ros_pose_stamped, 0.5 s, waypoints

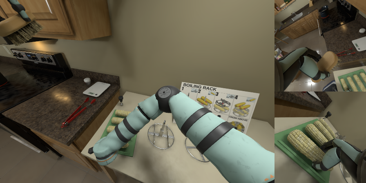R 365 76 899, 0 0 -100, 96 -29 0, 30, tips 13 18 104, 19 61 105, 4 61 105. L 418 263 1449, 18 -30 -94, 1 -95 31, 37, tips 13 -13 105, 18 -62 105, 4 -63 105. Base. Camera 119 -5 1445, 80 -7 -60, -8 -100 1
right_pose: {position: {x: 0.3655, y: 0.0762, z: 0.8993}, orientation: {x: 0.803, y: 0.597, z: -0.003, w: 0.000}}
right_gripper: {position: 0.0305}
right_thumb: {thumb_x: 0.0127, thumb_y: 0.0181, thumb_z: 0.1040}
right_index: {index_x: 0.0190, index_y: 0.0613, index_z: 0.1052}
right_middle: {middle_x: 0.0039, middle_y: 0.0609, middle_z: 0.1047}
left_pose: {position: {x: 0.4177, y: 0.2633, z: 1.4486}, orientation: {x: 0.984, y: 0.019, z: 0.088, w: 0.154}}
left_gripper: {position: 0.0372}
left_thumb: {thumb_x: 0.0131, thumb_y: -0.0127, thumb_z: 0.1045}
left_index: {index_x: 0.0181, index_y: -0.0620, index_z: 0.1047}
left_middle: {middle_x: 0.0041, middle_y: -0.0629, middle_z: 0.1053}
base: {forward: 0.0000, left: 0.0000, turn_left: 0.000}

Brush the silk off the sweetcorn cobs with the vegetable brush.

right_pose: {position: {x: 0.3665, y: 0.0864, z: 1.0065}, orientation: {x: 0.818, y: 0.567, z: 0.003, w: -0.095}}
right_gripper: {position: 0.0134}
right_thumb: {thumb_x: 0.0196, thumb_y: 0.0589, thumb_z: 0.0846}
right_index: {index_x: 0.0164, index_y: 0.0327, index_z: 0.0942}
right_middle: {middle_x: 0.0041, middle_y: 0.0440, middle_z: 0.0989}
left_pose: {position: {x: 0.4174, y: 0.2633, z: 1.4489}, orientation: {x: 0.984, y: 0.019, z: 0.088, w: 0.154}}
left_gripper: {position: 0.0226}
left_thumb: {thumb_x: 0.0160, thumb_y: -0.0428, thumb_z: 0.0956}
left_index: {index_x: 0.0167, index_y: -0.0420, index_z: 0.0982}
left_middle: {middle_x: 0.0043, middle_y: -0.0532, middle_z: 0.1025}
